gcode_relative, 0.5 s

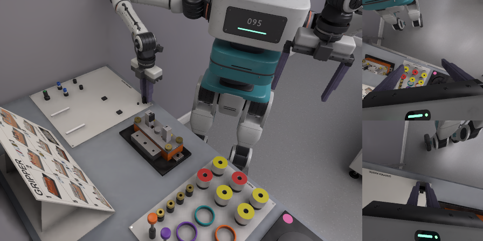R 275 -349 879, -1 -1 -100, 41 91 -1, 20. L 407 167 1174, 0 0 -100, 0 100 0, 128. Base. Camera 1074 -13 1613, -69 -15 -71, -29 95 8

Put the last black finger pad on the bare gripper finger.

T1 G91 G1 X1.2 Y0.9 Z76.1 A0.0 B0.0 C0.0 S0.0
